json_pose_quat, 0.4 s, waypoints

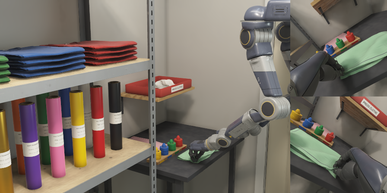R 367 -36 777, 42 10 -90, 90 0 43, 0, tips 18 40 124, 24 51 126, 7 46 125, -10 43 56, -22 42 51. L 369 172 782, 31 -14 -94, -95 0 -31, 0, tips 16 -43 125, 25 -49 125, 3 -44 124, -10 -43 56, -22 -42 51. Base. Camera -461 1659 1490, 59 -77 -22, -80 -61 -2
{"right": {"position": [0.367, -0.036, 0.777], "rotation": [0.119, 0.680, 0.699, 0.190], "gripper": 0.000, "thumb": [0.018, 0.040, 0.124], "index": [0.024, 0.051, 0.126], "middle": [0.007, 0.046, 0.125], "ring": [-0.010, 0.043, 0.056], "little": [-0.022, 0.042, 0.051]}, "left": {"position": [0.369, 0.172, 0.782], "rotation": [0.061, -0.689, 0.704, -0.161], "gripper": 0.000, "thumb": [0.016, -0.043, 0.125], "index": [0.025, -0.049, 0.125], "middle": [0.003, -0.044, 0.124], "ring": [-0.010, -0.043, 0.056], "little": [-0.022, -0.042, 0.051]}, "base": [0.000, 0.000, 0.000]}

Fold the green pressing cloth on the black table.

{"right": {"position": [0.366, -0.048, 0.774], "rotation": [0.118, 0.680, 0.699, 0.187], "thumb": [0.017, 0.058, 0.117], "index": [0.021, 0.040, 0.122], "middle": [0.005, 0.039, 0.121], "ring": [-0.010, 0.044, 0.056], "little": [-0.021, 0.042, 0.051]}, "left": {"position": [0.370, 0.172, 0.782], "thumb": [0.017, -0.064, 0.118], "index": [0.021, -0.039, 0.122], "middle": [0.005, -0.038, 0.121], "ring": [-0.011, -0.043, 0.056], "little": [-0.021, -0.041, 0.051]}}
